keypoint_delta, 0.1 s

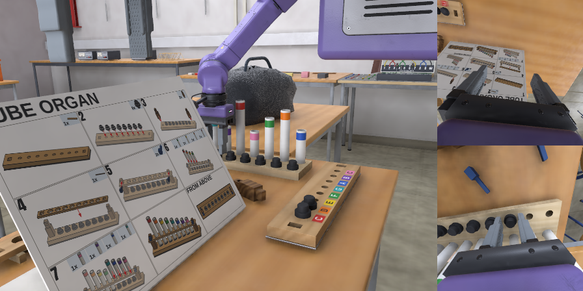R -15 283 990, 0 100 0, -87 0 49, 34. L -121 3 410, 0 100 0, -55 0 -83, 94. Base. Camera 330, -1 27 96, 100 2 0

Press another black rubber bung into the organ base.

R500503500500500501500499501 L500500500
